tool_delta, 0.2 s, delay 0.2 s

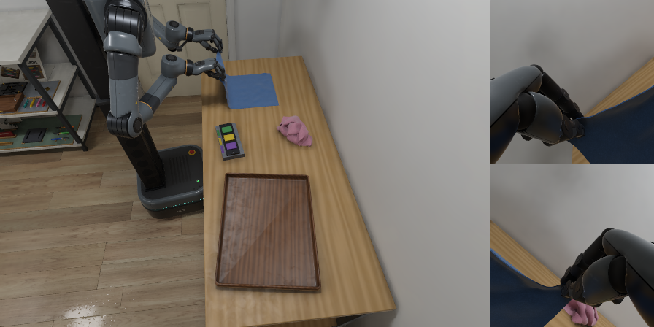R -113 778 1030, 59 80 6, 78 -59 20, 0, tips 17 42 124, 24 52 125, 6 48 125, -14 43 56. L -134 778 1235, 59 80 7, -81 59 2, 0, tips 17 -37 125, 24 -52 125, 6 -51 126, -14 -43 56. Base. Camera 953, -1 81 59, 100 1 0

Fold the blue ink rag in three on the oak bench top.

R506450509497500500501t505533484i498481492m500484490r500499500 L505550508503500501500t505463482i499517492m500519488r500500500 B500500500
